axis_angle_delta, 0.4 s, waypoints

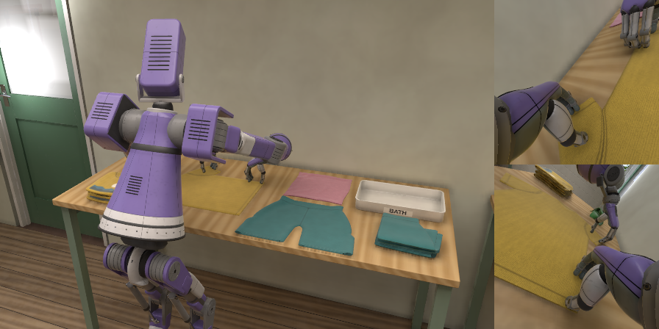R 581 -146 18, 0 0 -100, 9 100 0, 45, tips 15 17 124, 21 77 125, 4 77 125, -12 78 122. L 632 122 17, 0 0 -100, -86 51 0, 45, tips 15 -17 124, 21 -77 125, 4 -77 125, -12 -77 122. Base. Camera -1120 -778 879, 85 34 -39, 36 -93 -1

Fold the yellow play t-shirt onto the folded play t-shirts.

right position: 0.0 0.0 -0.3; rotation: -0.06 -0.01 -1.00 0.5; gripper: 4.5; thumb: 0.0 -0.1 0.0; index: 0.0 0.1 0.0; middle: 0.0 0.1 0.0; ring: 0.0 0.0 0.0
left position: 0.0 0.0 -0.3; rotation: -0.04 0.85 -0.53 0.2; gripper: 4.6; thumb: 0.0 0.0 0.0; index: 0.0 0.0 0.0; ring: 0.0 -0.1 0.0
base: 0.0 0.0 0.0
